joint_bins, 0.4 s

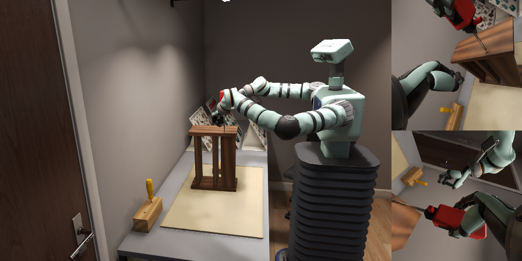R joints 89 28 -59 102 54 -89 33, 531 73 503, 83 -22 -51, 34 93 15, 37, tips 0 11 103, 19 59 106, 5 63 105. L joints 70 61 -47 91 108 -79 26, 557 199 409, 4 -3 -100, -77 64 -5, 0, tips 29 -54 86, 17 -35 53, 5 -33 53. Torso joints 372. Base. Camera 370 1484 821, 21 -93 -31, -98 -21 -4

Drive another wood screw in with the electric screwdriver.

126 129 127 129 125 130 128 57 134 164 103 127 103 113 128 115 122 128 128 128 128 128 128 128 0 128 128 128 128 128 128 128 128 128 128 128 128 128
